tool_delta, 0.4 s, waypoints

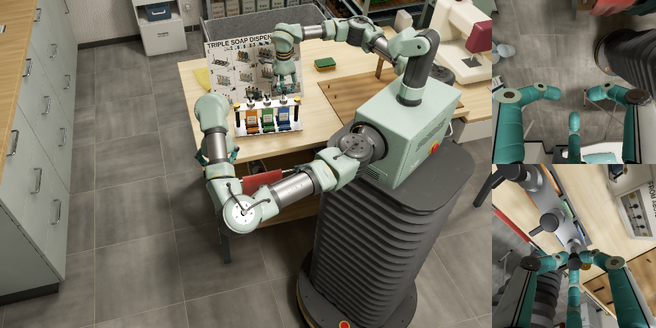R 107 1045 1357, 2 100 -2, 80 -1 60, 19, tips 0 -17 145, 15 8 146, -16 9 146. L -115 917 814, 0 100 0, 73 0 68, 44, tips 0 30 132, 26 -15 133, -26 -15 133. Base. Camera 1231, -3 74 67, 100 4 0

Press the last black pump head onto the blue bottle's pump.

R499498508500501499486t500517491i476487485m525485483 L500500500500500500499t500500500i500500500m500500500 B500500500
